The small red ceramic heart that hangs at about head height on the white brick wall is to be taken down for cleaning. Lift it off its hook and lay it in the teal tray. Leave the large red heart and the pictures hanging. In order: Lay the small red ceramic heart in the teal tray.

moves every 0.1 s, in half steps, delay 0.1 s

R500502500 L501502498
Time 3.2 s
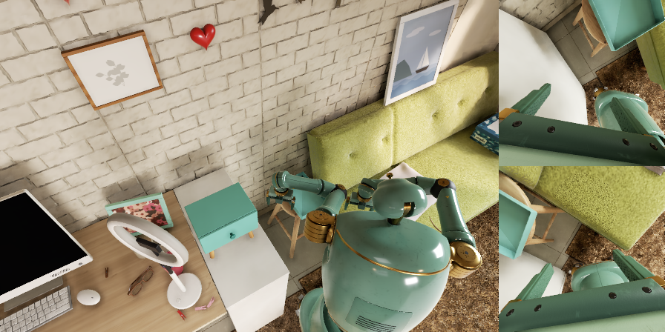C550 R620832445500600500596500471110e685757422 L519813445500600501596500470110e586789444

R501522498 L499520497
R500510500e497484496 L500510500e500488496
R499498497e493466492 L498500499e500476491
R499486497503500499500e491454487 L499488497503500499500e500466482
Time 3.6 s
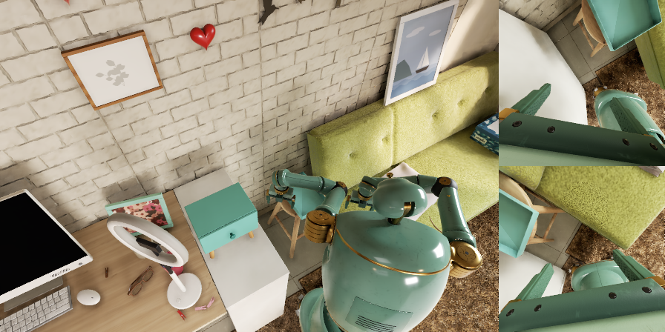C550 R620831446500600500596500470110e685756422 L519811445500600500595500470110e586788444

R501480498e491450482 L499482497e500460478
R500472500e490442480 L501472498e500450478
R499466497e490438480 L499466497e500444482
R499468497e491442482 L501468498e500446482
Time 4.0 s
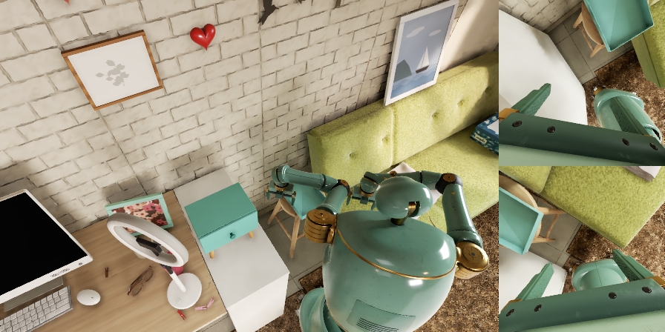C550 R620821445500600501596500470110e683746419 L519802445500600501596500470110e586779440

R500474500e491448482 L500474500e499454479
R500478500e491454482 L500478500e497458479
R500478500e491454482 L498478499e497458479
R499476497e491452482 L501476498e497454479
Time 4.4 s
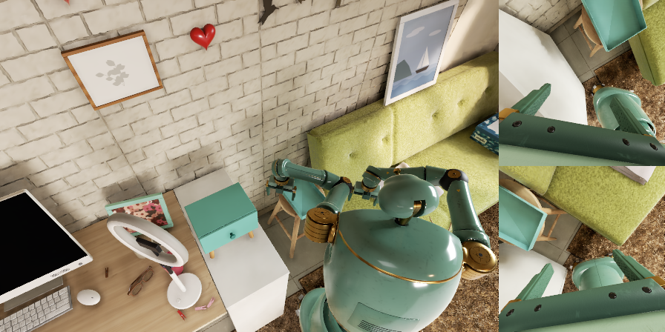C550 R620811445500600501596500470110e681734415 L519792445500600501596500470110e585769436

R499474497e491450482 L501476498e499454479
R500476500e491452482 L501478498e496458480
R500482500e490458484 L498482499e496462480
R500480500e490456484 L498478499e496458480
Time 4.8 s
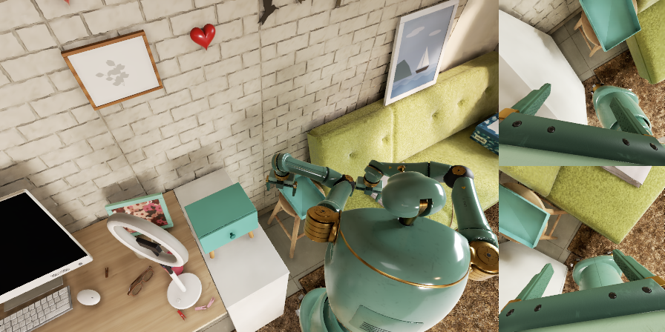C550 R620802445500600501596500470110e679724411 L519783445500600501596500470110e585759432

R501480498e490456484 L500478500e496458480
R499478497e490454484 L501478498e496458480
R498478499e490456484 L501478498e495458482
R500480500e490458484 L498480499e495460482
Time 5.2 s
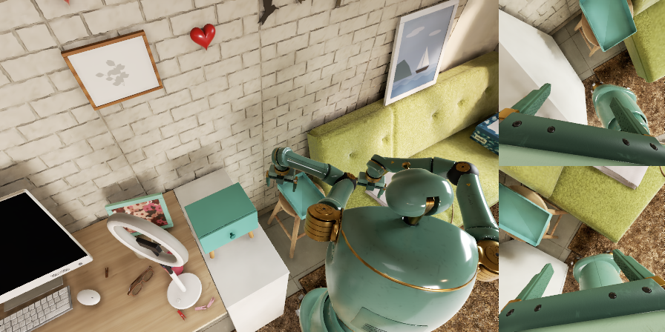C550 R620793445500600501596500470110e677715408 L519774445500600501596500470110e584750428

R502478501e492456485 L498478499e495458482
R501478498e490456484 L501478498e495458482
R499476497e489456486 L501478498e497458483
R499480497e491458487 L500480500e496458485
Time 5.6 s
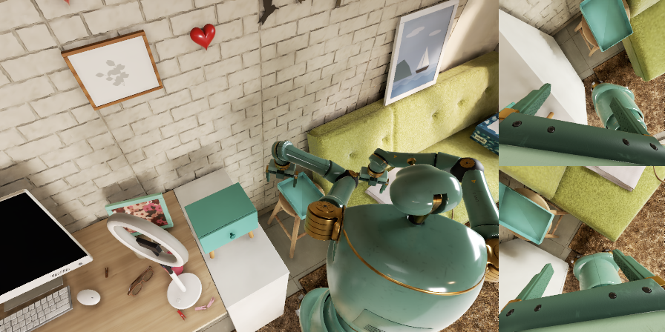C550 R620784445500600501596500470110e674706405 L519765445500600501596500470110e583742425

R500480500e491458487 L500480500e495458487
R500482500e490460489 L500482500e495460487
R500482500e490462489 L500482500500500500500e495462487
R501488498e490466489 L500486500e494464484
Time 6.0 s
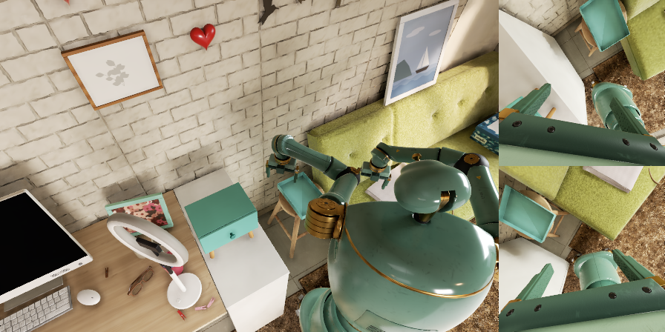C550 R620776445500600501596500470110e672697402 L519757445500600501596500470110e582733422

R501496498e487470490 L501494498e493474481
R500506500499500502500 L499504497
L498514499500500500500
hold
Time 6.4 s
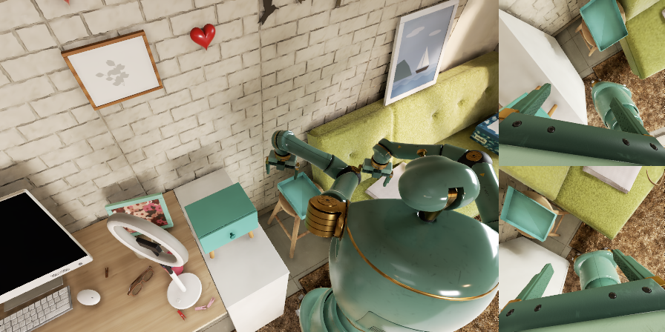C550 R620771445500600500595500470110e670691400 L519752445500600501596500470110e581727418

hold
L501520498500500500500
hold
L500518500
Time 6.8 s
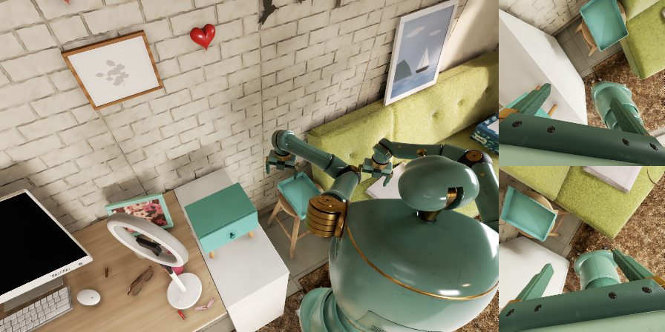C550 R620771445500600500596500470110e670692400 L519752445500600500596500470110e581727419

L492506507506498501500e497482505
L482488514513496502500
L471466524521492503500
L463450531525490503500e480452533
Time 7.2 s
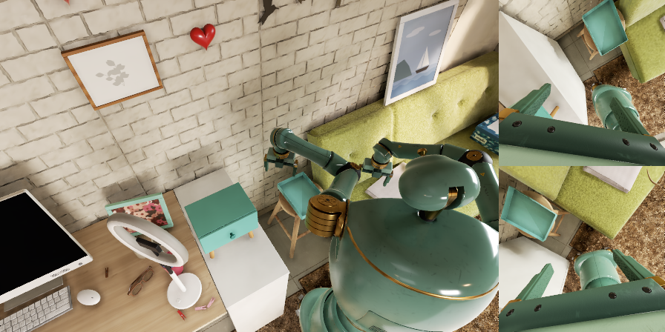C550 R620771445500600500596500470110e670691400 L517747447499600506596503472110e580724420

L457436539531488504500e478434538
L453430542536486504500
L452428541536486504500e468442529
L452426541536486504500
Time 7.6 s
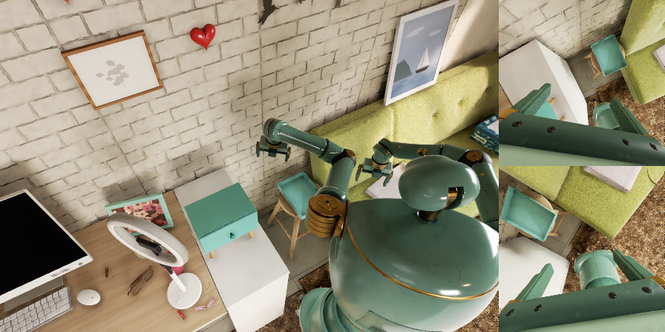C550 R620771445500600500596500470110e670692400 L508730456495596529598510483110e575713427

L452426541536486504500e467444522
L449426542536486504500e466446521
L448422544538486505500
L449422542538488505500e460462514
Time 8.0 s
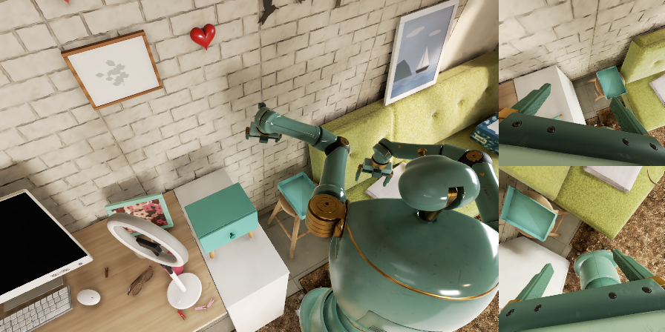C550 R620771445500600500596500470110e670691400 L497710465489586551599515496110e568701432

L449420542538488505500
L452420541538486505500
L452422541538486505500
L453424539538486505500e438504508
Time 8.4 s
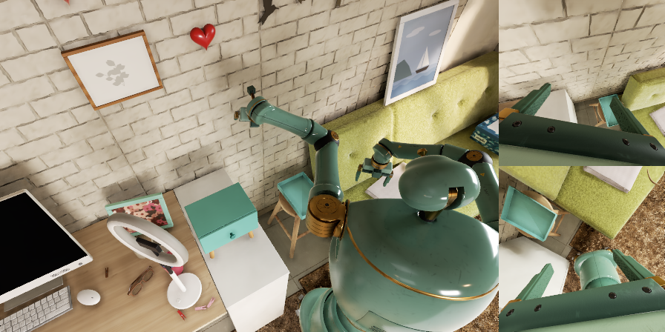C550 R620771445500600500596500470110e670691400 L487689473481569570598517510110e557695435

L453422539538486505500
L453420539538486505500
L450420540539486503500
L450422540539488503500
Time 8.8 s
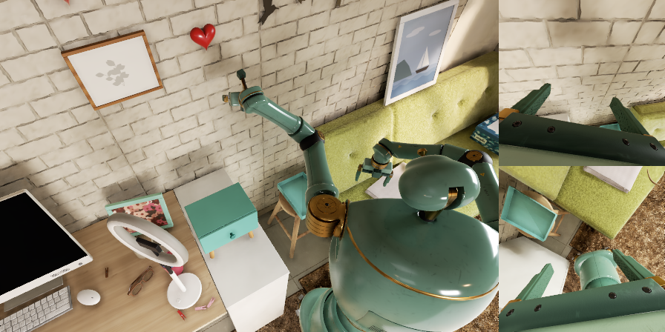C550 R620771445500600500596500470110e670691400 L475666483471547583596514525110e542694437

L452420537538488505500
L452418535539486505500
L452418535539486505500
L452422537538486505500
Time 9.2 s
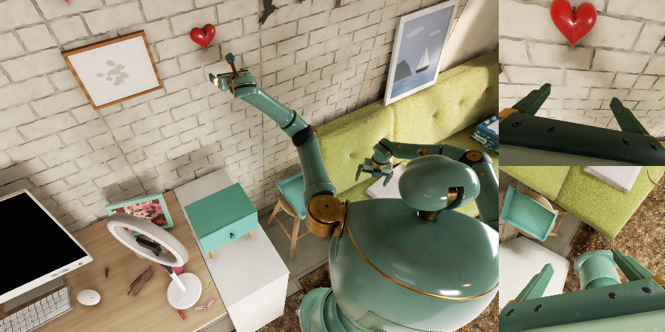C550 R620771445500600500596500470110e670691400 L466647490463526589593509536110e537688436

L456430532535486506500
L463442527531488504500
L474462518523492502500
L481480513516494503500
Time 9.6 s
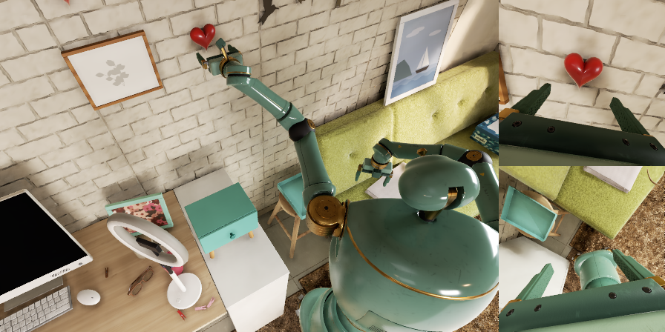C550 R620771445500600500596500470110e670691400 L457629496455505589589502545110e534679435

L490500506
hold
hold
hold
L497516512
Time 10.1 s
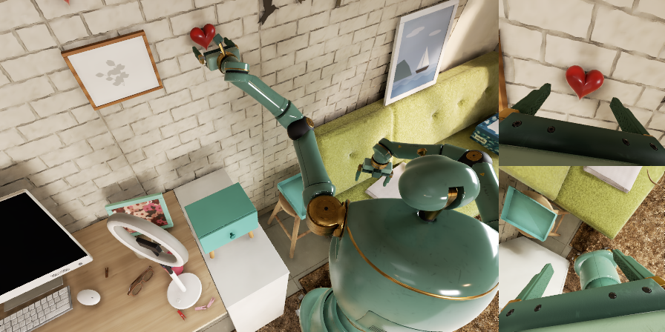C550 R620771445500600500596500470110e670691400 L455625498453501588588501547110e532676434

L492510527503500499500
L486506538
L483508541
L484510539
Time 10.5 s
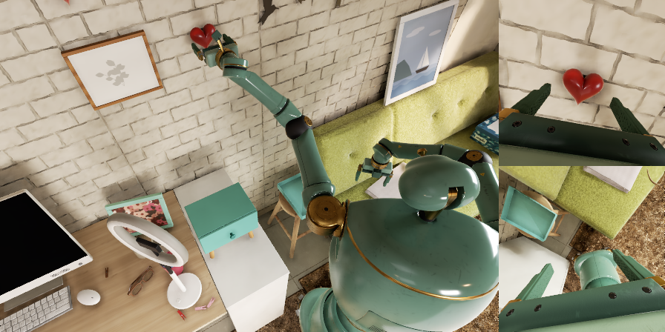C550 R620771445500600500596500470110e670691400 L453623504453500588588500547110e528672432

L482514533
L484518530
L485520526
L489520519
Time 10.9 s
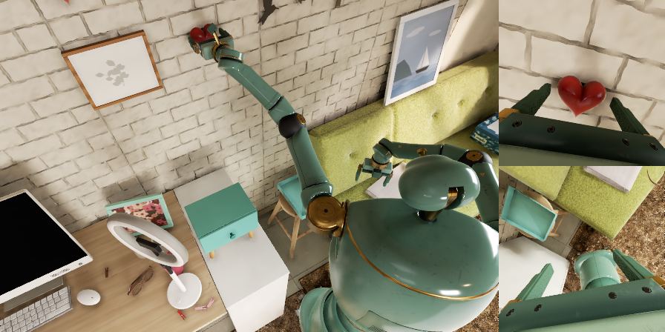C550 R620771445500600500596500470110e670691400 L450622511453500588588500547110e524668430

L493520514
L497520507
hold
hold
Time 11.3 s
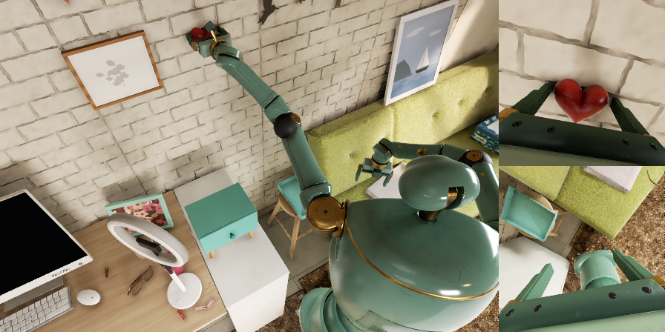C550 R620771445500600500596500470110e670691400 L448622514453500588588500547110e520666428

L501522498500500500460
L501522498500500500460
L501520498500500500460
L501520498500500500490
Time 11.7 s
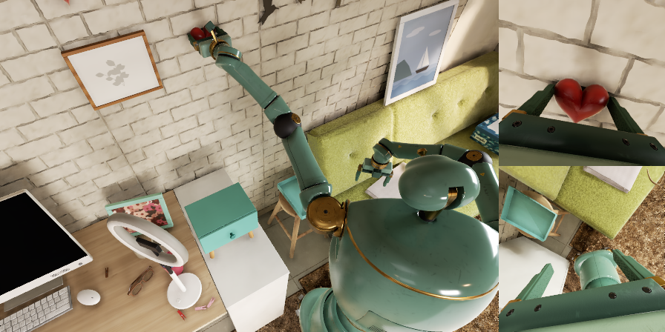C550 R620771445500600500596500470110e670691400 L448622514453500588588500547097e520666428

L501520498500500500490
L501520498500500500490
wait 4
L499514497
L499508497
L501504498
L501504498
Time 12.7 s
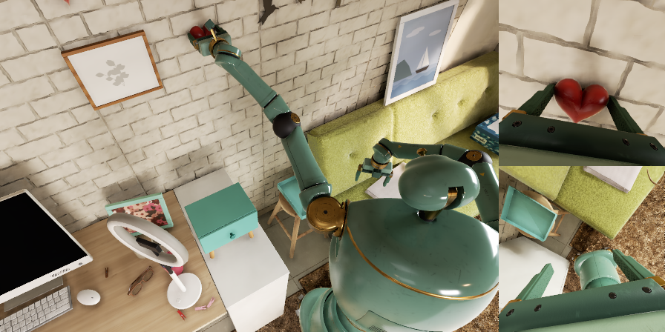C550 R620771445500600500596500470110e670691400 L448621514453500588588500547097e519665427

L503506493
L506510483
L513516473
L520520463e534528521
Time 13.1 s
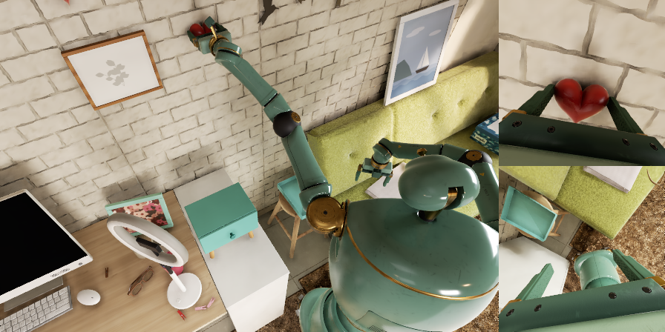C550 R620771445500600500596500470110e670691400 L449618512453500588588500547097e519663427

L535530446
L549542435496500498500
L561568442487500494500
L564594459481500489500
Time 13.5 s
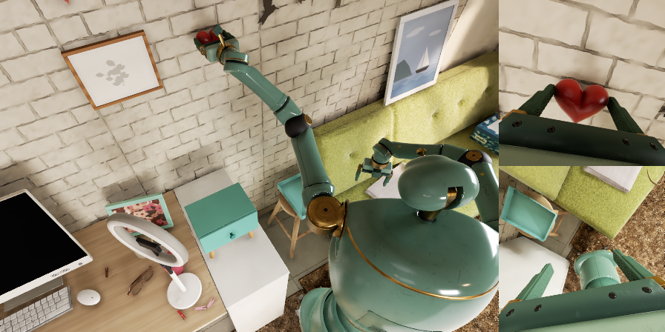C550 R620771445500600500596500470110e670691400 L457621501453501588588500547097e530671432

L562616481477500487500
L559626497476500486500
L558628503475500488500
L559626501475500488500
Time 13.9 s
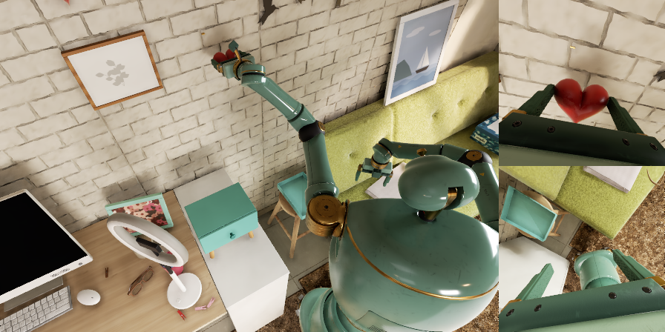C550 R620771445500600500596500470110e670691400 L469641498454519587588500547097e543682436

L562626500474500485500e548554501
L561628502474500485500
L559628501476500486500
L560626500475500488500
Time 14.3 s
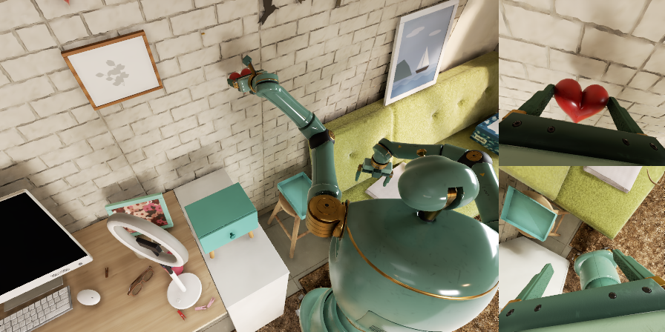C550 R620771445500600500596500470110e670692400 L482663498457538582588500547097e553694436

L563624499475500488500
L564624501474500485500
L562624500476500486500
L560626500476500486500
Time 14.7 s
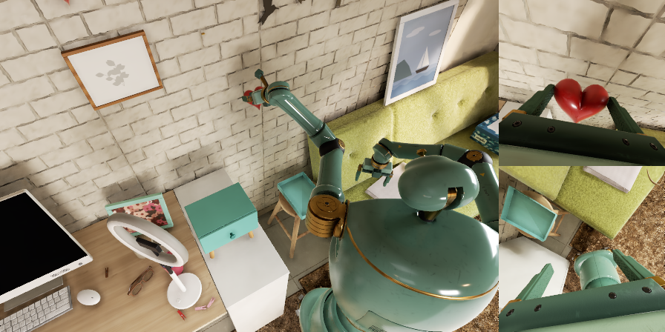C550 R620771445500600500596500470110e670692400 L495684498461555574588500547097e564703434

L559626497475500488500
L561622498475500488500
L561622498476500486500
L563622499476500486500
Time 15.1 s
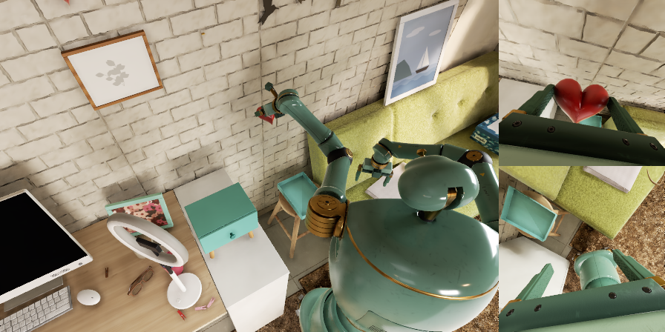C550 R620771445500600500596500470110e670692400 L507706498466570563588501547097e572712429

L562620496476500486500
L560620495475500488500e510538478
L559620497477500487500e499546479
L559620497477500487500e492550480
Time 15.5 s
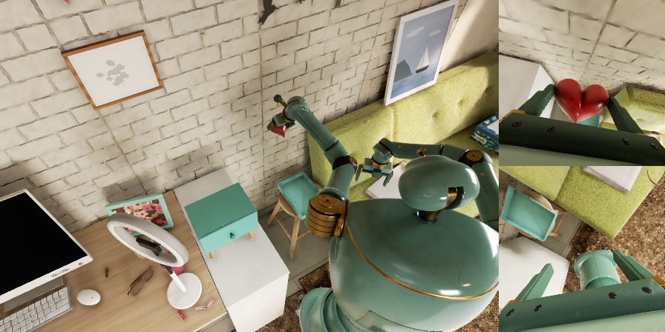C550 R620771445500600500595500470110e670691400 L520727498473583549588501547097e576719425

L561622498477502487500e490548484
L561620498476502486500
L561620498476500486500
L561616498477500487500
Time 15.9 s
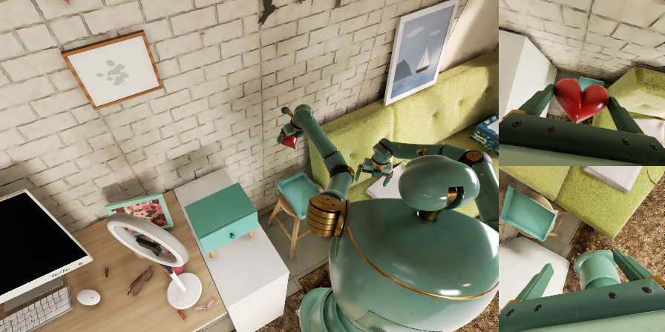C550 R620771445500600500596500470110e670691400 L532748497481592534588501547097e575728421

L560618495477500487500
L560618495477500487500
L559618497477500487500
L559618497477502487500
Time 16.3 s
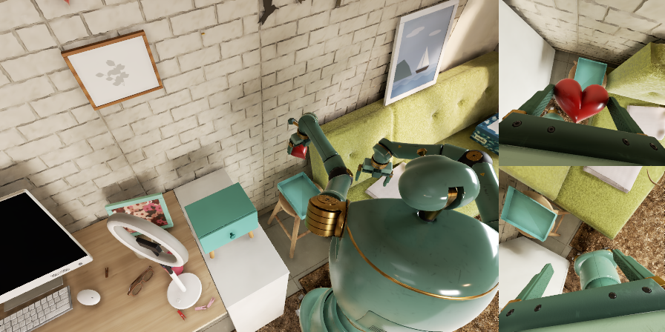C550 R620771445500600500596500470110e670691400 L545769497490598518588501547097e574731420

L555610495479502488500
L548596496483500490500
L537576497489500490500
L525556499493500492500
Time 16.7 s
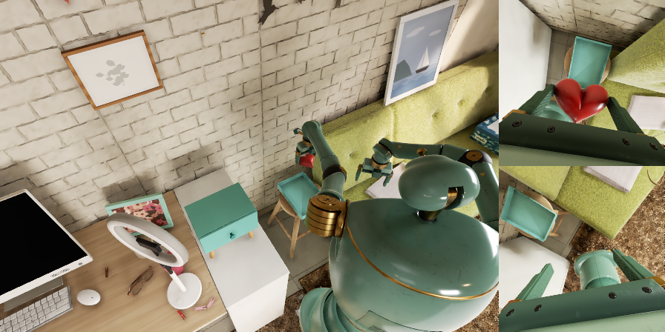C550 R620771445500600500596500470110e670691400 L556787496497600503588501547097e569731423

L512536499
hold
hold
hold
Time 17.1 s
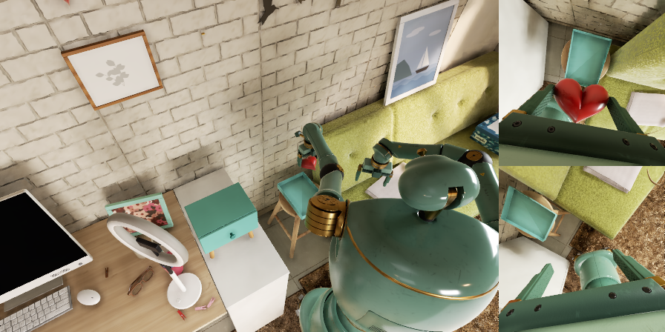C550 R620771445500600500596500470110e670691400 L558790496500600501588500547097e566730424

L500520500
R499526497 L500524500
R501536498e498512504 L499534502e504506506
R501548498498500499500e501524507 L500546500e512522508
R500558500e504534511 L502558501497500501500e515538505
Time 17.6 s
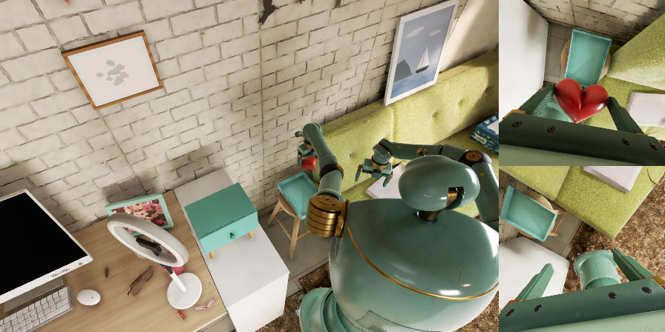C550 R620772445500600500596500470110e670692400 L558791496500600501588500547097e566730424

R500564500e507538512 L502564501e517548506
R500572500e509544513 L500572500e518554504
R500576500e508548515 L498576499e516558503
R501572498e509546513 L501570498e519558502
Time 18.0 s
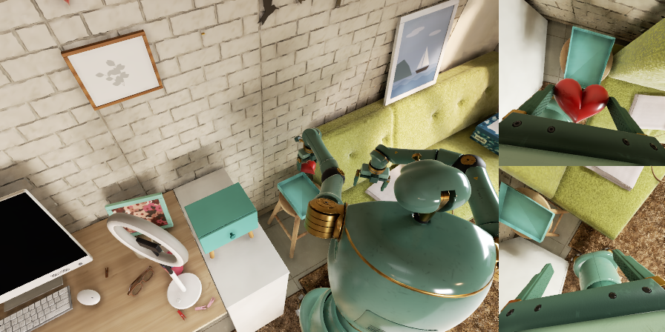C550 R620782445500600499596500470110e671701403 L558801496499600500588501547097e569740426

R501568498e509544513 L501566498e519554502
R501562498e509540513 L501562498e518550504
R498562499e508540515 L500562500e515550505
R500562500e508538515 L498562499e517552506
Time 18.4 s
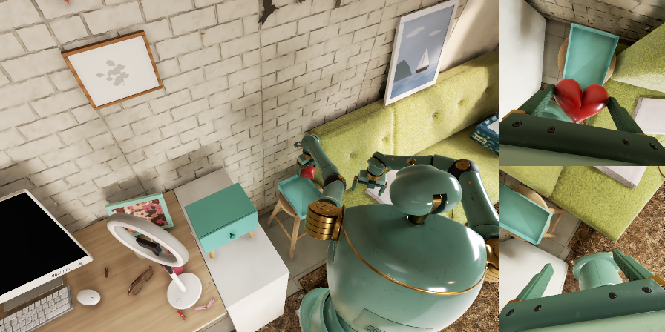C550 R620792445500600499596500470110e673710406 L559811496499600500588501547097e573751426

R501566498e508542515 L498564499e518554504
R501562498e510540516 L501562498e518552504
R499564497e508542515 L501564498e515552505
R498562499e508540515 L500562500e515550505
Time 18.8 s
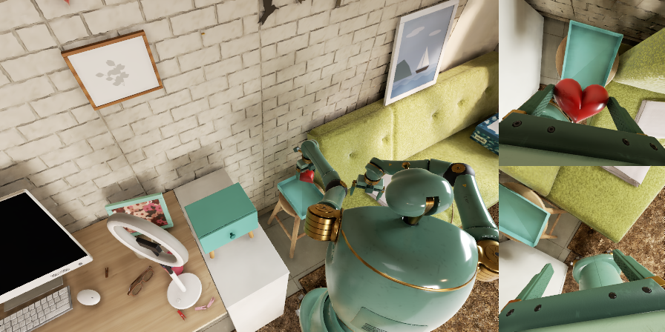C550 R621801445500600499595500470110e675719409 L558820496499600500588501547097e577762427

R500560500e508538517 L501560498e517550506
R500562500e508538517 L498560499e517550506
R499562497e509540518 L498560499e516550508
R499562497e509542518 L500560500e514552507
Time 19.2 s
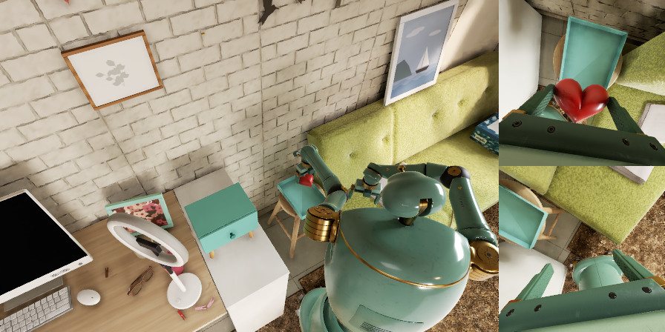C550 R620811446500600499596500470110e677729413 L558830496499600500588501547097e581776428

R501560498e509540518 L501560498e514552507
R500562500e509540518 L501564498e514552507
R500564500e508542517 L501564498e514552507
R499564497e507540519 L501562498e514552507
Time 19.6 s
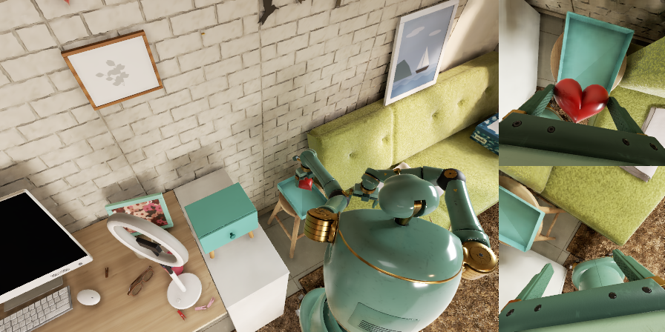C550 R620818445500600499595500470110e679735416 L558838496499600500588501547097e584784429

R501560498e509538518 L498556499e514550507
R499560497e509538518 L500558500e514550507
R500556500e509536518 L500556500e516548508
R500550500e509532518 L500548500e518548509
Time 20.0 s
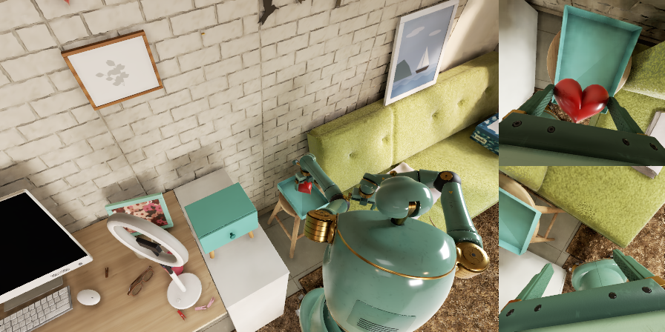C550 R620827445500600499595500470110e681743419 L558846496499600500588501547097e587795430

R501538498e507522514 L500536500e513536506
hold
hold
R498522499 L499520497
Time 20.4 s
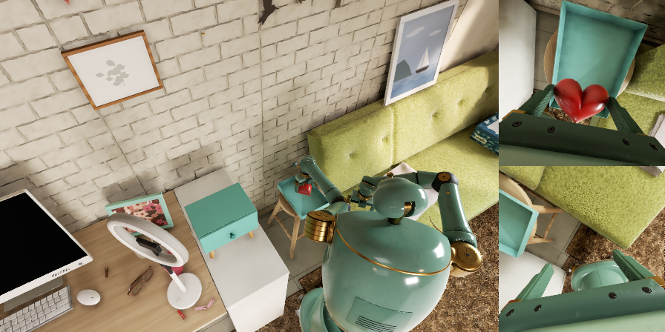C550 R621831445500600499596500470110e682748422 L558850496499600500588501547097e589802431

hold
hold
L499536506501500498500e487514500
L499552515
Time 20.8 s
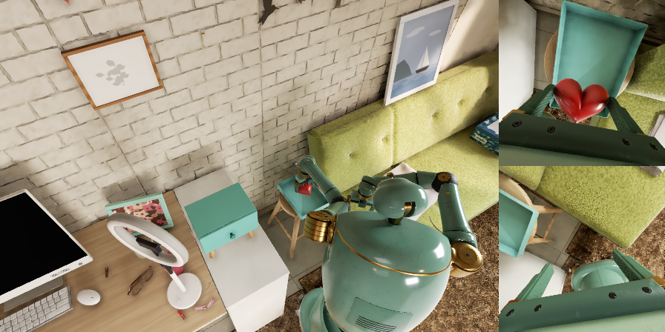C550 R620831445500600499595500470110e682748422 L558850496499600500588501547097e589802431

L499574526
L502586534
L501594531503502499500
L501594527
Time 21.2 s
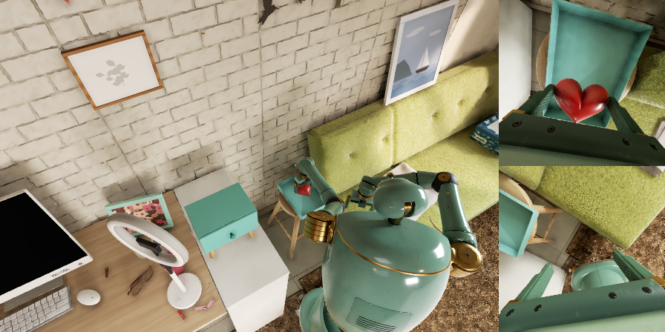C550 R620831445500600499596500470110e682748422 L559860501500600499588501547097e582805434

L501590516
L501584507
L501572503
L500558500
